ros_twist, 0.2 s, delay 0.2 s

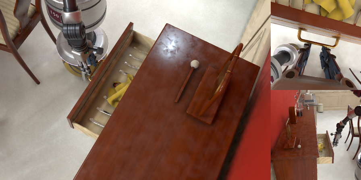R 381 329 59, 0 20 -98, 100 0 0, 38. Camera 906 733 1274, -39 -12 -91, -46 88 8

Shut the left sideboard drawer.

twist: {linear: {x: 0.003, y: 0.198, z: -0.001}, angular: {x: 0.00, y: 0.00, z: 0.00}}
gripper: {position: 0.038}
